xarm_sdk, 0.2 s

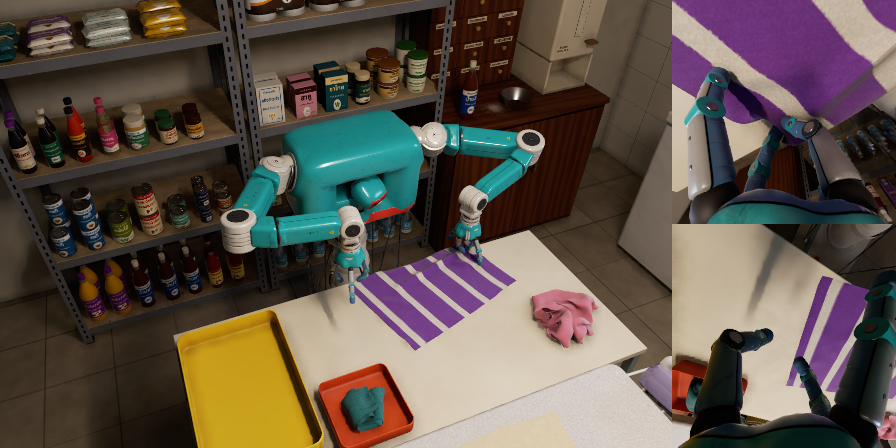R 384 -160 138, 0 0 -100, 31 95 0, 36, tips 0 -25 123, 96 0 109, 0 25 123, -96 0 108. L 300 293 19, 0 0 -100, 16 -99 0, 0, tips 0 5 124, 75 0 122, 0 -8 126, -75 0 122. Base. Camera 1437 -592 1307, -72 27 -64, 37 93 -2
right.set_servo_cartesian([384.3, -160.3, 137.9, -180.0, -0.1, 161.8])
right.set_gripper_position(245)
right.move_thumb(0.0, -24.8, 123.1)
right.move_index(95.8, 0.0, 108.7)
right.move_middle(0.0, 25.1, 123.3)
right.move_ring(-96.3, 0.0, 108.4)
left.set_servo_cartesian([299.6, 292.7, 18.6, 180.0, -0.3, 9.4])
left.set_gripper_position(0)
left.move_thumb(0.0, 5.2, 124.0)
left.move_index(75.0, 0.0, 121.6)
left.move_middle(0.0, -7.8, 125.7)
left.move_ring(-75.4, 0.0, 122.0)
base.move(0.0, 0.0, 0.0)

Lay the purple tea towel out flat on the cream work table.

right.set_servo_cartesian([409.3, -138.2, 133.1, -179.9, -0.1, 165.8])
right.set_gripper_position(244)
right.move_thumb(0.0, -25.5, 123.3)
right.move_index(95.7, 0.0, 109.0)
right.move_middle(0.0, 25.4, 122.9)
left.set_servo_cartesian([299.8, 292.9, 18.6, 180.0, -0.3, 9.4])
left.move_thumb(0.0, -11.0, 113.9)
left.move_index(74.8, 0.0, 121.8)
left.move_middle(0.0, 18.3, 107.5)
left.move_ring(-75.3, 0.0, 122.1)
base.move(-0.1, 0.0, 0.0)
